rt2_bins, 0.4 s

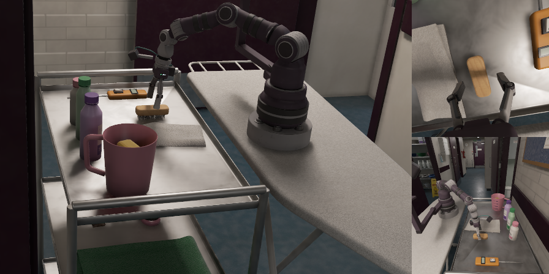R 285 -243 894, 17 1 -98, 1 -100 -1, 66. Camera 759 1489 1677, -31 -84 -44, -95 30 9

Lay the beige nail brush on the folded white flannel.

0 129 128 113 128 128 128 78
